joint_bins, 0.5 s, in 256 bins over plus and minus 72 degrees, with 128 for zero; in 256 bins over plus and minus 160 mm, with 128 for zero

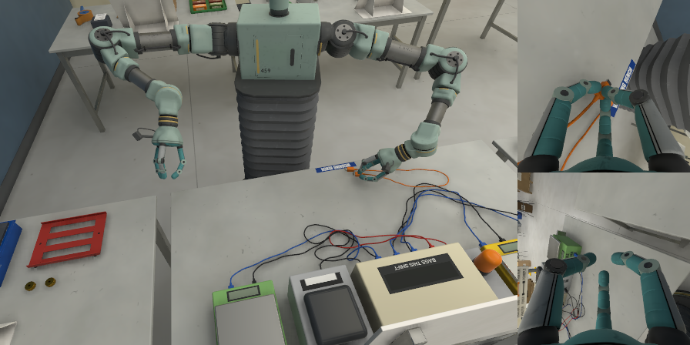R joints -64 110 45 135 47 -67 -73, 502 -334 224, 74 0 -67, -67 0 -74, 27, tips 0 -21 146, 19 11 147, -18 11 147. L joints 49 81 -86 103 146 -60 94, 315 330 54, -4 -70 -71, -4 -71 70, 6, tips 0 5 144, 14 -5 145, -14 -5 145. Torso joints 436. Base. Camera 1107 27 934, -66 -8 -75, -7 100 -4

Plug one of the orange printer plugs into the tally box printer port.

128 128 128 128 128 128 128 48 128 128 128 128 128 128 128 128 128 128 128 128 128 128 127 129 0 128 128 128 128 127 128 129 127 127 128 128 128 128
